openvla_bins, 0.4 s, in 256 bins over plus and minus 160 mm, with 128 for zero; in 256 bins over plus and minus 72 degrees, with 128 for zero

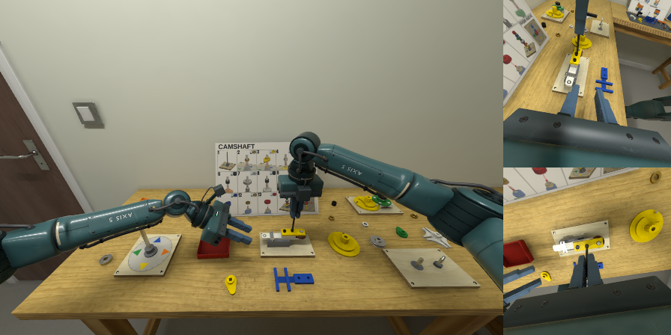R 129 135 497, 0 89 45, 100 -3 5, 4. L -13 190 477, 85 47 25, 1 46 -89, 30. Base. Camera 1313, 0 -89 -46

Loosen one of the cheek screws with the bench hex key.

128 128 129 128 130 129 1 128 128 128 128 128 128 69 128 128 128
